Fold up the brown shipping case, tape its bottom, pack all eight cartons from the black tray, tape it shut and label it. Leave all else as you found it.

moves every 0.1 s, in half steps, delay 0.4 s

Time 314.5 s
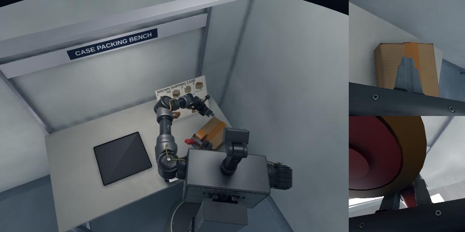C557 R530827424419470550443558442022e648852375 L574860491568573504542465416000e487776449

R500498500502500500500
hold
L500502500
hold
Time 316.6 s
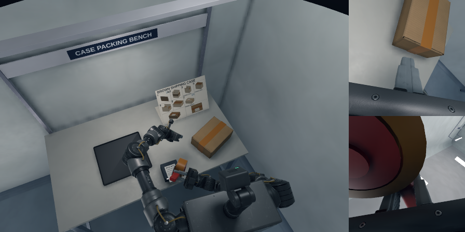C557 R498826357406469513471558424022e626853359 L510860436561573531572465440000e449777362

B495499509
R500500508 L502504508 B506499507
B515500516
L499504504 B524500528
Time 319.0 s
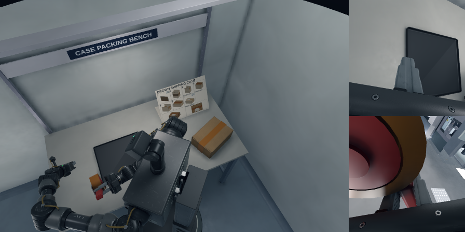C557 R395826338431469434542557430022e477853438 L341861396514573566592465519000e362777303

hold
R507496502 L507496502
hold
hold
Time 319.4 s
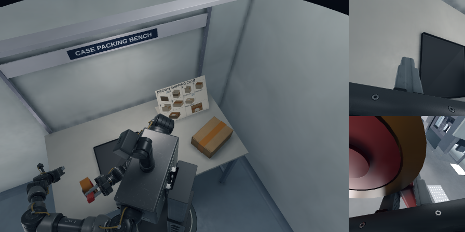C557 R386826334436470430547557433022e458853440 L328861389510573567590465525000e355777296

hold
hold
hold
hold
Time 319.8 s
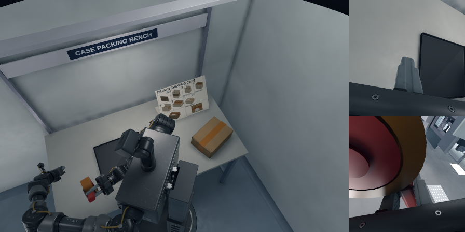C557 R387826334436469430546557433022e458853440 L329860389509573567590465526000e355777296

hold
hold
R506510532517500502500 B500500500
R512520565533498502500
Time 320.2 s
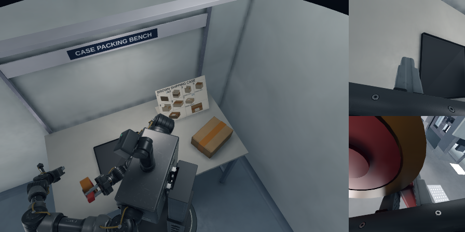C557 R387826334436469430547557433022e457853440 L329860389509573567590465526000e355777296

R514524583540496505500
R514524583540496505500
R514526581540498505500
R515526577542498502500
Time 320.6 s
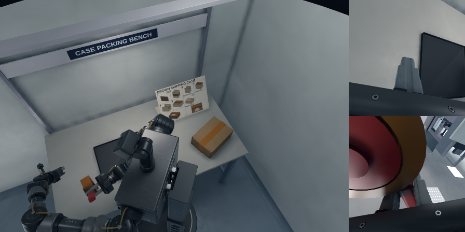C557 R387827338436475427546562437022e458852443 L329860388509573567590465526000e355777296

R516524574542496502500e507428587
R516524574542496504500e507426579
R512524575540496505500e511428569
R511524578540496505500e513426563
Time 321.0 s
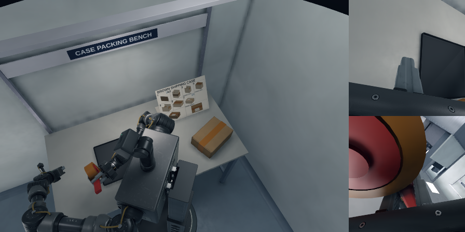C557 R390833355438495422546578458022e459840464 L329860389509573567590465526000e355777296

R514526583540494503500
R518528588540490503500
R519530594539486501500
R520530598537482501500
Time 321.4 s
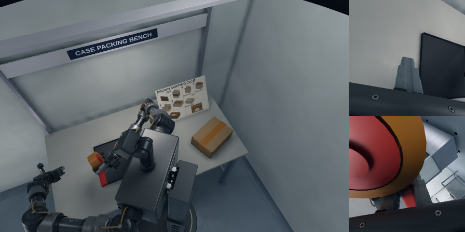C557 R393838371440516422545588483022e462826481 L329860389509573567590465526000e355777296

R518530599537482501500
R516528591537482501500
R515526587537484501500
R515524585539484501500
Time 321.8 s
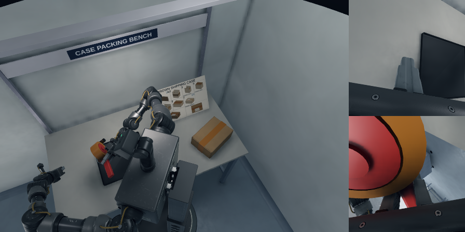C557 R397844389445537425544589511022e467810493 L329860389509573567590465526000e355777296

R517524586539482501500
R518522588537482501500e515456513
R516524591535480500500e511456512
R518524588533478498500
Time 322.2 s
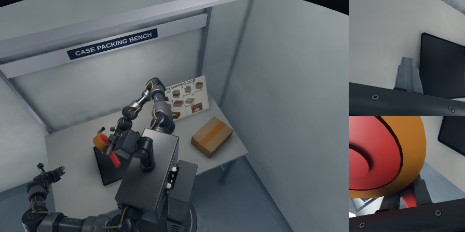C557 R400851409454555430541583538022e474796500 L329860389509573567590465526000e355777296

R518524588532476496500
R520524590532474494500
R518524590530472495500
R516524591530472495500
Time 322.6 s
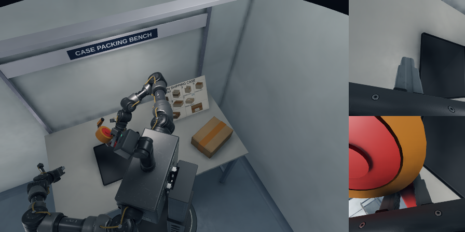C557 R404856427464572441534570563022e477787503 L329860389509573567590465526000e355777296

R516524589530472495500
R518522588529472493500
R517522593529472493500
R516522599530472495500
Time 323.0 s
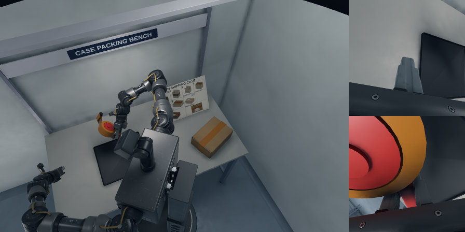C557 R408861446477584452523553582022e477782504 L329860389509573567590465526000e355777296

R518524600527472493500
R520522600527472491500e481488498
R520520590524472488500
R516516583521470487500
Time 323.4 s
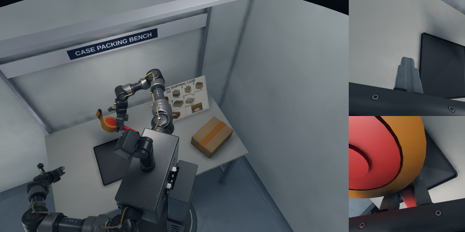C557 R412867468492595469505532595022e473780503 L329860389509573567590465526000e355777296

R515516577519470483500e454490491
R516518581519470483500e448480490
R516518583519470483500e448482488
R517520584519468483500e449494486
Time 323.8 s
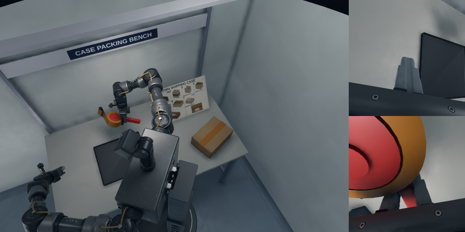C557 R415871485503598483490518598022e469779503 L329860389509574567590465526000e355777296

R515516587520468483500e449502484
R515516587519468483500
R516516589519468485500
R514516583517472486500
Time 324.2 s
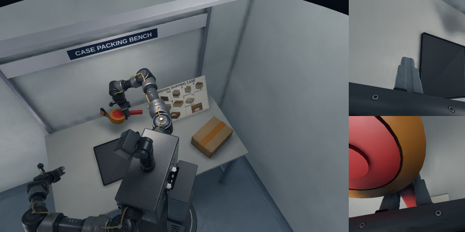C557 R419876504520598500467507594022e456776500 L329860389509573567590465526000e355777295

R507508554512482491500
R501502520505492497500
hold
hold
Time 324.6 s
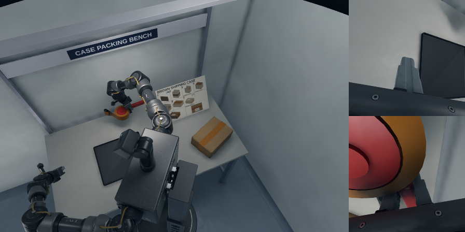C557 R423880522530594518448500586022e448778496 L329860389509573567590465526000e355777296

hold
R500542498496500501500
R500588498
R499612496
